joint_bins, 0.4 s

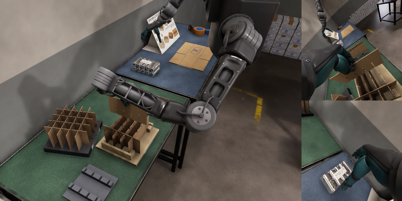R joints 1 118 -38 138 26 -28 89, 374 -390 1047, 0 0 -100, 100 0 0, 96, tips 15 -12 123, 21 106 124, 4 106 125, -13 107 122. L joints 34 46 -29 92 95 -101 -84, 464 264 1044, -2 -5 -100, 41 91 -6, 0, tips 15 -41 124, 24 -53 125, 6 -53 125, -10 -42 56. Torso joints 481. Camera 353 1003 1678, 0 -77 -64, -100 -3 3

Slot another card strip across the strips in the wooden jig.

128 128 128 128 128 128 128 255 128 128 128 128 128 128 128 128 128 128 128 128 127 128 127 114 125 128 114 0 128 128 128 128 128 128 128 128 128 128 128 128 128
